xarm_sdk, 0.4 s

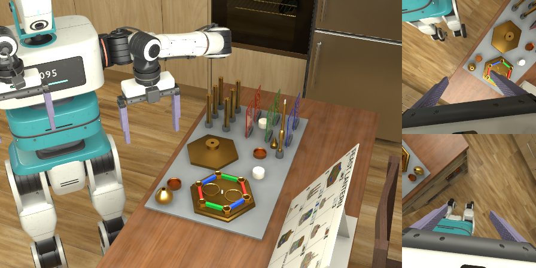R 289 -96 1168, 0 0 -100, 0 -100 0, 128. L 383 219 1134, 0 0 -100, 0 100 0, 128. Base. Camera 1485 -99 1997, -73 31 -61, 39 92 -1
right.set_servo_cartesian([289.4, -96.3, 1168.1, 180.0, 0.1, 0.0])
right.set_gripper_position(850)
left.set_servo_cartesian([382.8, 218.6, 1133.7, -179.9, 0.1, -180.0])
left.set_gripper_position(850)
base.move(0.0, 0.0, 0.0)

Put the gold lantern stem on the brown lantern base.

right.set_servo_cartesian([289.2, -96.2, 1168.3, 180.0, 0.0, 0.0])
left.set_servo_cartesian([382.6, 218.6, 1133.8, -180.0, 0.1, -180.0])
base.move(37.5, 3.9, 10.0)
